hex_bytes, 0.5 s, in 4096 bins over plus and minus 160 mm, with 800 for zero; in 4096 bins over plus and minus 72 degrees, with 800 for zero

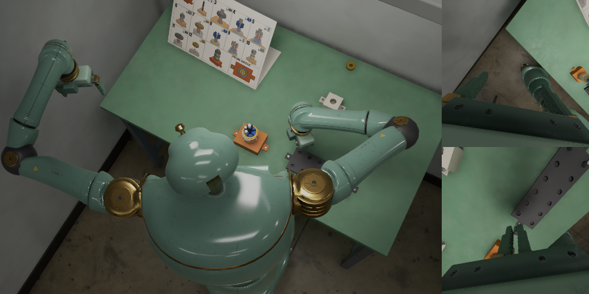R 127 1585 581, 0 100 0, 33 0 -94, 10. L -539 1298 657, 0 100 0, 100 0 0, 110. Base. Camera 2548, -9 94 34, 100 9 0

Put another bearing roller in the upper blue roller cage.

44D3F46E28077FD8D0FFF800800800800800800000800800800
